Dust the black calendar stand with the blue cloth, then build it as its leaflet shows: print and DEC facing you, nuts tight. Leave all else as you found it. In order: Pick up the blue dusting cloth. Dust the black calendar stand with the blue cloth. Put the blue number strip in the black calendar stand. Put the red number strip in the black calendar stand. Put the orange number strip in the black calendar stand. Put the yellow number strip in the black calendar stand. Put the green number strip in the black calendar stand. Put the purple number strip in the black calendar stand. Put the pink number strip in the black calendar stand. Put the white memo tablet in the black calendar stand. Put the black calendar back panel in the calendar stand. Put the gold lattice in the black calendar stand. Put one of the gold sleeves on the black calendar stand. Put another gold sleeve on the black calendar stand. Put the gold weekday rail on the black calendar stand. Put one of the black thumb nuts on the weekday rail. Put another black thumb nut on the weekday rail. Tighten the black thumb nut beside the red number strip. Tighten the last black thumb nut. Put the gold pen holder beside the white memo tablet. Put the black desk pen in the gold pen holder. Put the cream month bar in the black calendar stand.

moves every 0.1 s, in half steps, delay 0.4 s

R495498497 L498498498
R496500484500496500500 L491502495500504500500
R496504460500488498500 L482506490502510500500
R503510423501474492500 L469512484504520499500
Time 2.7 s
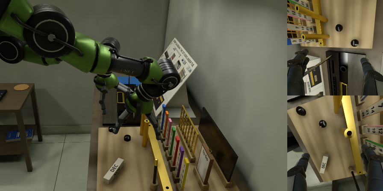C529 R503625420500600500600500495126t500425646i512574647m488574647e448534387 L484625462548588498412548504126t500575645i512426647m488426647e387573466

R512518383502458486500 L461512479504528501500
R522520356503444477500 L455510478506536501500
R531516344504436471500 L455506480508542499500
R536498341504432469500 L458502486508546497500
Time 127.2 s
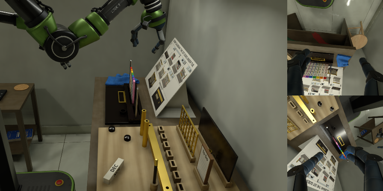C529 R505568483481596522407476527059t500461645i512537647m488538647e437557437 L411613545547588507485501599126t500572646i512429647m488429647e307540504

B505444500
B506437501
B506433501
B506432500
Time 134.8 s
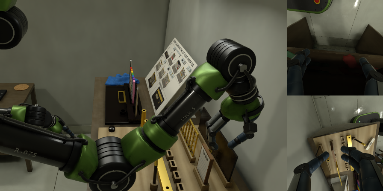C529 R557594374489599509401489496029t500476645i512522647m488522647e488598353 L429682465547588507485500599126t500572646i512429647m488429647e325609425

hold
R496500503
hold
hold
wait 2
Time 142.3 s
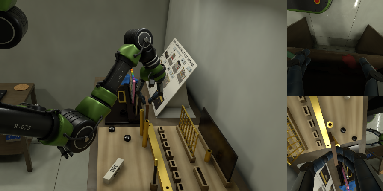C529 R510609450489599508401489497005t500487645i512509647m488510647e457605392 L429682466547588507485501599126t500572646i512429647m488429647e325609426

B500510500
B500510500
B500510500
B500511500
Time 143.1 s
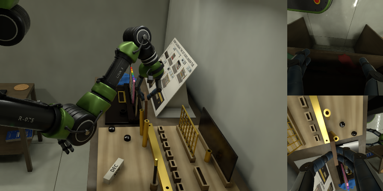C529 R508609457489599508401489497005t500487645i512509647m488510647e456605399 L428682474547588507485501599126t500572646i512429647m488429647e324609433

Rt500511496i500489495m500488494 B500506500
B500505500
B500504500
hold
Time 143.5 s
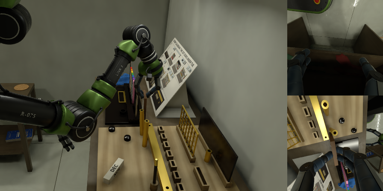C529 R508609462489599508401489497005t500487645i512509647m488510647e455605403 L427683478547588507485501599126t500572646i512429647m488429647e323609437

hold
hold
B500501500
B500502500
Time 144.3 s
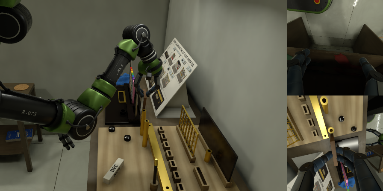C529 R508609463489599508401489497005t500487645i512508646m488509646e455605405 L427682480547588507485500599126t500572646i512429647m488429647e323609440

B500505500
B500505500
B500505500
Rt500512495m500490496 B500505500
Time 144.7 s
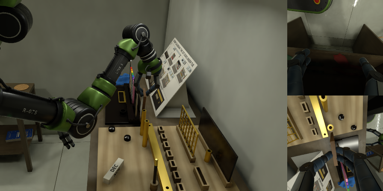C529 R507609465489599508401489497005t500487645i512508646m488509646e454605407 L427682482547588507485501599126t500572646i512429647m488429647e323609441

B500505500
B500505500
B500505500
B500504500
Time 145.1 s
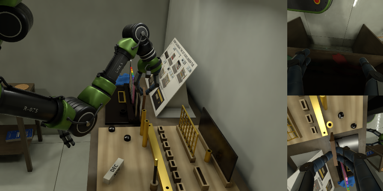C529 R507609467489599508401489497005t500487645i512508646m488509646e454605409 L427682484547588507485501599126t500572646i512429647m488429647e322609443

B500504500
hold
B500502500
hold
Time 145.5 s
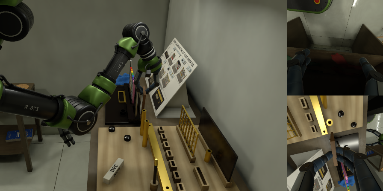C529 R507609469489599508401489497005t500487645i512508646m488509646e454605411 L426682486547588507485500599126t500572646i512429647m488429647e322609446

hold
hold
R501494492
R504492485502500498500
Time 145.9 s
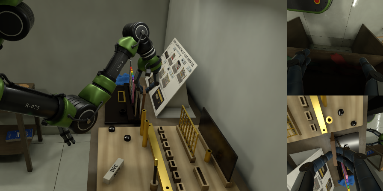C529 R507609470489599508401489497005t500487645i512508646m488508646e454605412 L426682487547588507485501599126t500572646i512429647m488429647e322609446

hold
hold
hold
hold
hold
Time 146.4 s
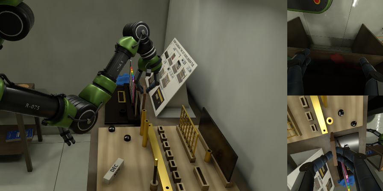C529 R507608469489599508401489497005t500487645i512508646m488509646e454605412 L426683487547588507485501599126t500572646i512429647m488429647e322609446

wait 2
B500501500
hold
B499502500
hold
B499503500
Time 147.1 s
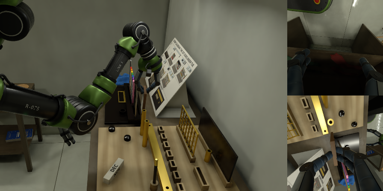C529 R508608469490599509401490497005t500487645i512508646m488509646e454606411 L426682487547588507485501599126t500572646i512429647m488429647e322609446

hold
B499503500
B499503500
B499504500
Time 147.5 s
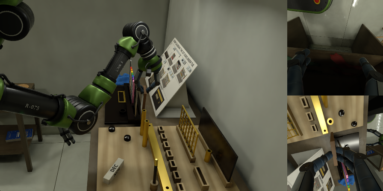C529 R507608469490599509401490497005t500487645i512508646m488509646e454606412 L426682487547588507485501599126t500572646i512429647m488429647e321609447

B499504500
B499504500
B499504500
B498505500
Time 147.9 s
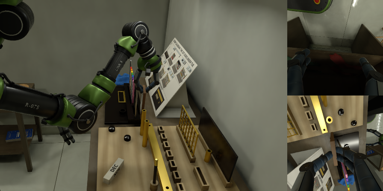C529 R507608470490599509401490497005t500487645i512508646m488509646e453606413 L425682488547588507485501599126t500572646i512429647m488429647e321609448

B498505500
B498505500
B499505500
R499498496 B499505500
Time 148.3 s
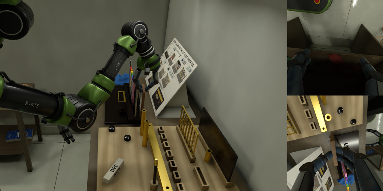C529 R506608472490599509401490497005t500487645i512508646m488509646e453606415 L425682490547588507485501599126t500572646i512429647m488429647e320609450

B498505500
B498505500
B498506500
B498506500
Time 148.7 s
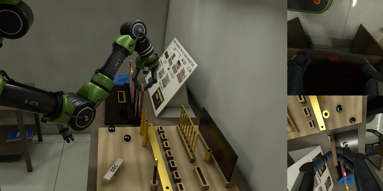C529 R505608474490599509401490497005t500487645i512508646m488509646e452606417 L424682492547588507485501599126t500572646i512429647m488429647e319609452

B498506500
B499505500
B499505501
B498505500
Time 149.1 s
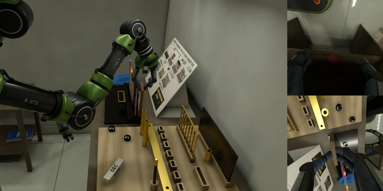C529 R504608475490599509401490497005t500487645i512508646m488509646e451606418 L423682494547588507485500599126t500572646i512429647m488429647e318609454

B498505500
B498505500
B498505500
B498505500
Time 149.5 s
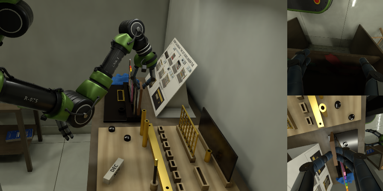C529 R503608478490599509401490497005t500487645i512508646m488509646e450606421 L422682496547588507485501599126t500572646i512429647m488429647e317609456

Ri500491497 B499505500
B499504500
B499504500
B499504500
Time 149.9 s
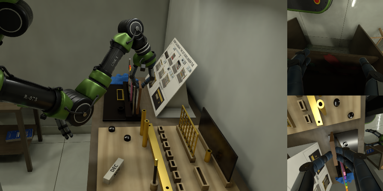C529 R502608479490599509401490497005t500486645i512507646m488509646e449606423 L421682498547588507485501599126t500572646i512429647m488429647e316609458

B499504500
B499503500
B499502500
B499502500
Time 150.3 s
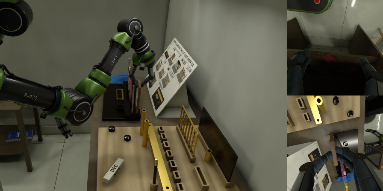C529 R502608481490599509401490497005t500486645i512507646m488509646e448606424 L420682500547588507485501599126t500572646i512429647m488429647e315609459

B499502500
B499502500
hold
B500501500
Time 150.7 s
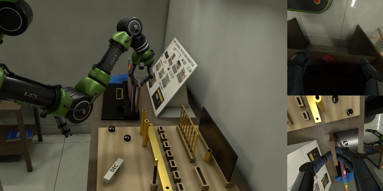C529 R501608483490599509401490497004t500486645i512507646m488509646e448605426 L419682501547588507485501599126t500572646i512429647m488429647e315609461

hold
B500501500
B498506500
B496512500
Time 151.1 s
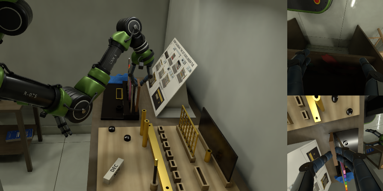C529 R501608483490599509401490497005t500486645i512507646m488509646e447605426 L419682502547588507485501599126t500572646i512429647m488429647e314609461

B496514500
hold
hold
hold
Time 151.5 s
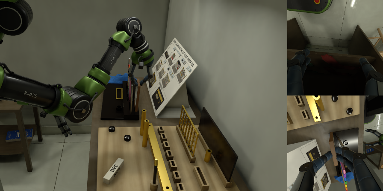C529 R501608484489599509401490497004t500486645i512507646m488509646e447605427 L419682502547588507485500599126t500572646i512429647m488429647e314609462

hold
hold
hold
hold
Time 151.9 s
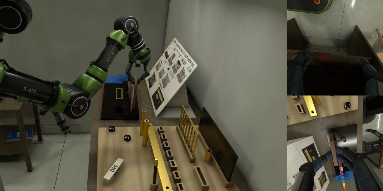C529 R498608489490599508401490497005t500486645i512507647m488509646e445606431 L416683507548588506485501599126t500572646i512429647m488429647e312609466

Rt500514494m500491496
hold
hold
hold
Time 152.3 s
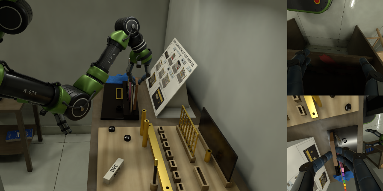C529 R499608488490599509401490497005t500486645i512507647m488509646e445606430 L417682506547588507485501599126t500572646i512429647m488429647e313609466

hold
R498508498
R495518497
R495518497
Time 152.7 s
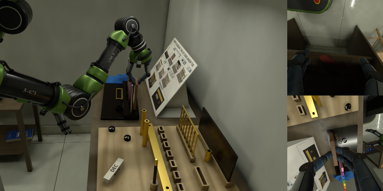C529 R499608488490599509401490497005t500486645i512508647m488509646e445606430 L417682506547588507485501599126t500572646i512429647m488429647e313609466

hold
R498504498
hold
hold
hold
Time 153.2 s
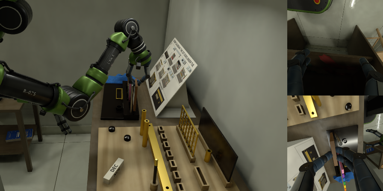C529 R498611488490599509401490497005t500486645i512508647m488509646e444607430 L417682506547588507485501599126t500572646i512429647m488429647e313609466

hold
R498498498500498498500
R498500498499494496500
R498502498497492494500
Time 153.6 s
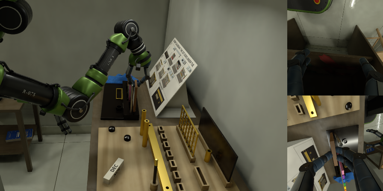C529 R498611488490599509401490497005t500486645i512508647m488509646e444607430 L417682506547588507485501599126t500572646i512429647m488429647e313609466

R498504498497490494500
R498506498
R500506498
R499506496
R499504496
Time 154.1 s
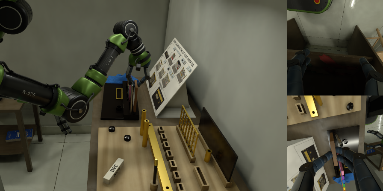C529 R498611488491599508401492495005t500486645i512508647m488509646e444608429 L417682506547588507485501599126t500572646i512429647m488429647e313609466

R497504496
R498504498
R498504498i500490495m500491497
R498506498
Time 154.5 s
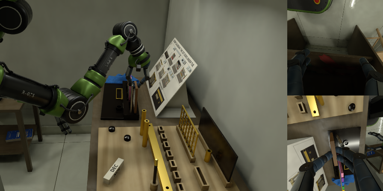C529 R498613488492599507401493492005t500486645i512508647m488509646e443609429 L417682506547588507485501599126t500572646i512429647m488429647e313609466

R499510496
R500498498
hold
hold
hold
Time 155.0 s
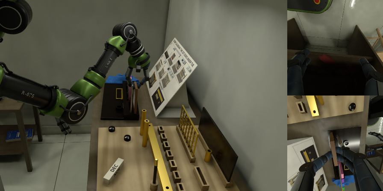C529 R498613488492599507401493492005t500487645i512508646m488509647e443609429 L417682506547588507485501599126t500572646i512429647m488429647e313609466

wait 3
R497500496
hold
R495502497
R497504496
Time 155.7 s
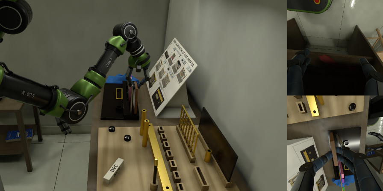C529 R498613488492599507401493492005t500487645i512508646m488510647e443609429 L417682506547588507485501599126t500572646i512429647m488429647e313609466

R498508498
R498512498t500512495
R500498498
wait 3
R497498496
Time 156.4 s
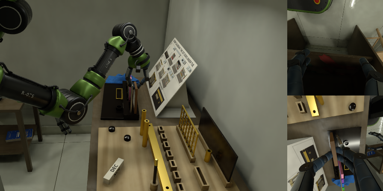C529 R498614488493599507401493492004t500487645i512508646m488510647e443609429 L417682506547588507485501599126t500572646i512429647m488429647e313609466

Rm500490495
hold
R498490498
R498480498
R498480498
